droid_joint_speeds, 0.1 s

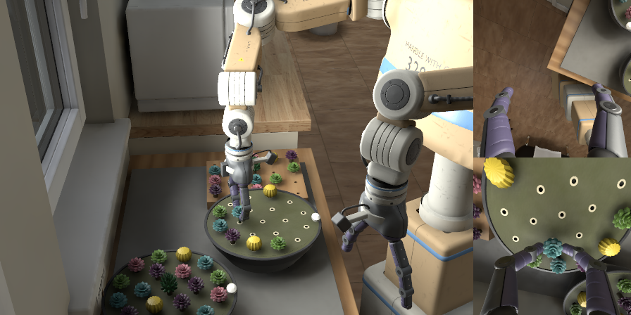R joints 85 22 -112 80 -65 -1 69, 424 -225 125, 1 0 -100, 17 99 0, 27, tips 0 -21 145, 0 23 146. L joints 117 24 -121 96 -68 22 -111, 419 234 299, 0 0 -100, 0 -100 0, 126, tips 0 75 146, 0 -74 147. Torso joints 636. Base. Camera 956 805 982, -39 -76 -53, -88 47 -2

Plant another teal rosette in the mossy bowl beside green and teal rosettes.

[-0.06, -0.04, -0.02, -0.09, 0.05, -0.01, -0.05, 0.91, 0.000, 0.000, 0.000, 0.000, 0.000, 0.000, 0.00, 0.00, 0.00, 0.00, 0.00, 0.00, 0.00, 0.00, 0.000, 0.000, 0.000, 0.000, 0.000, 0.000, 0.000, 0.000, 0.000, 0.00]
